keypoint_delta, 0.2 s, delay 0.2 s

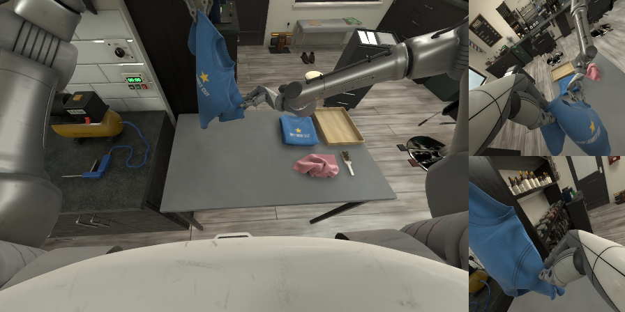R 33 424 525, -89 46 -5, -5 0 100, 0, tips 17 42 135, 20 57 136, 7 54 136, -11 52 132. L -99 162 569, 0 100 0, -96 0 -27, 0, tips 17 -44 135, 24 -56 136, 8 -55 136, -11 -52 132. Base. Camera 681, 0 84 54, 100 0 0

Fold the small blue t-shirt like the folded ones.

R518474508509517500509517500t503527489i502483493m499492496r500501500 L492502499501500498498500505t503474490i498517493m498509496r500499500 B500500500
